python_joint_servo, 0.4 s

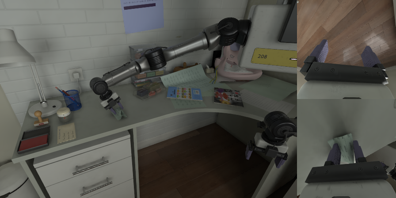R joints 38 63 -38 36 77 -102 -86, 357 -709 778, -35 29 -89, -70 55 46, 37. L joints 42 16 -76 103 44 -97 78, 380 -7 731, 0 0 -100, 0 100 0, 94. Torso joints 300. Camera 978 -250 1263, -80 -35 -49, -40 92 0
right.servo_j([0.670, 1.091, -0.671, 0.633, 1.342, -1.781, -1.497])
right.gripper.move(0.037)
left.servo_j([0.725, 0.277, -1.328, 1.792, 0.773, -1.692, 1.361])
left.gripper.move(0.094)
torso.move(0.300)

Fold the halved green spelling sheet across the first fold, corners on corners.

right.servo_j([0.661, 1.096, -0.669, 0.649, 1.349, -1.791, -1.486])
right.gripper.move(0.054)
left.servo_j([0.725, 0.278, -1.328, 1.794, 0.774, -1.692, 1.361])
